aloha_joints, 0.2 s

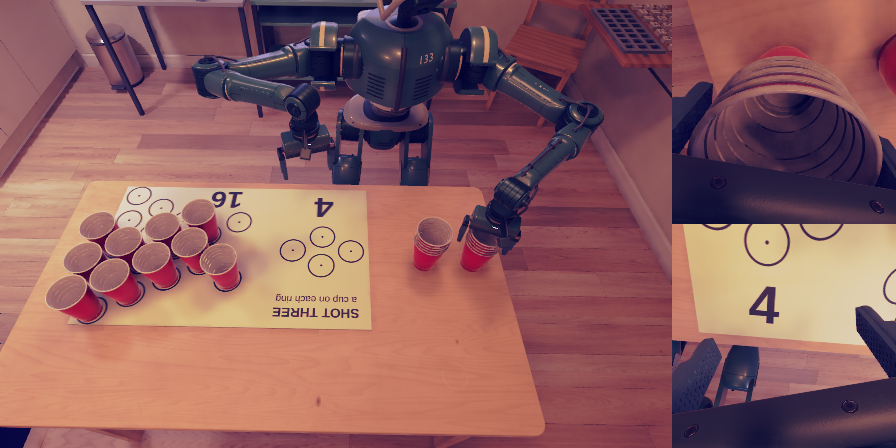R joints 101 60 -85 120 -78 100 -139, 378 -237 252, 0 0 -100, 34 -94 0, 110. L joints 85 48 -92 94 86 -84 29, 490 241 107, 0 0 -100, -31 -95 0, 110. Torso joints 335. Base. Camera 1070 -138 975, -58 -2 -81, -4 100 1
[1.475, 0.833, -1.609, 1.646, 1.500, -1.470, 0.498, 1.00, 1.758, 1.046, -1.477, 2.094, -1.357, 1.740, -2.417, 1.00, 0.335, 0.000, 0.000, 0.000]

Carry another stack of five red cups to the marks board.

[1.475, 0.833, -1.609, 1.646, 1.500, -1.470, 0.498, 0.97, 1.758, 1.046, -1.477, 2.094, -1.357, 1.740, -2.417, 1.00, 0.335, 0.000, 0.000, 0.000]
